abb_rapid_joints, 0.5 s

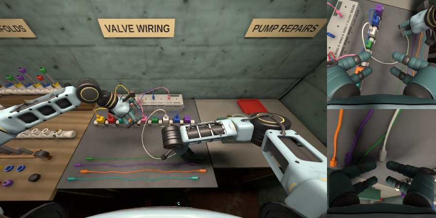R joints 69 26 -99 119 55 -102 57, 349 -92 34, 19 -29 -94, 78 62 -3, 16, tips 19 -16 109, 19 16 109, -19 17 109, -19 -16 109. L joints 74 64 -74 121 97 -61 68, 439 112 189, 15 -57 -81, -97 -26 0, 37, tips 19 27 111, 19 -27 111, -19 -27 111, -19 27 111. Torso joints 693. Base. Head 0 49. Camera 132 1 590, 66 0 -75, 0 -100 0
T_ROB_R: MoveAbsJ [68.9,26.0,-98.5,119.3,54.8,-102.4,56.8], vmax, fine, tool0;
T_ROB_R: g_MoveTo 16.2;
T_ROB_R: Set_thumb [18.6,-16.1,109.0];
T_ROB_R: Set_index [18.6,16.2,109.1];
T_ROB_R: Set_middle [-18.6,16.8,109.3];
T_ROB_R: Set_ring [-18.6,-16.0,109.3];
T_ROB_L: MoveAbsJ [73.6,64.5,-74.3,121.5,97.2,-60.6,67.9], vmax, fine, tool0;
T_ROB_L: g_MoveTo 37.1;
T_ROB_L: Set_thumb [18.6,26.6,110.9];
T_ROB_L: Set_index [18.6,-26.7,111.4];
T_ROB_L: Set_middle [-18.6,-26.6,111.2];
T_ROB_L: Set_ring [-18.6,26.5,111.5];
Set_torso [692.6];
Set_base [0.0,0.0,0.0];
Set_head [-0.1,48.7];

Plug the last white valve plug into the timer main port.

T_ROB_R: MoveAbsJ [72.5,19.3,-101.8,113.6,60.6,-105.7,74.3], vmax, fine, tool0;
T_ROB_R: g_MoveTo 16.0;
T_ROB_R: Set_thumb [18.6,-16.9,109.1];
T_ROB_R: Set_index [18.6,16.7,109.3];
T_ROB_R: Set_middle [-18.6,17.3,109.3];
T_ROB_R: Set_ring [-18.6,-15.9,109.4];
T_ROB_L: g_MoveTo 36.9;
T_ROB_L: Set_thumb [18.6,26.6,111.0];
T_ROB_L: Set_index [18.6,-26.5,111.6];
T_ROB_L: Set_middle [-18.6,-27.0,111.3];
T_ROB_L: Set_ring [-18.6,26.8,111.6];
Set_base [0.0,0.2,0.0];
